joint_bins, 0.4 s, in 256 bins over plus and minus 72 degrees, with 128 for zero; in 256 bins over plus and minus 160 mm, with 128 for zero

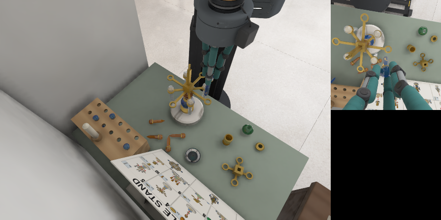R joints -44 68 15 121 -13 51 -60, 444 -11 306, 1 0 -100, -37 93 -1, 21. Torso joints 878. Base. Camera 792 -32 706, -48 -17 -86, -21 97 -7

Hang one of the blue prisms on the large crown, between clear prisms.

125 130 132 133 131 117 134 32 128 128 128 128
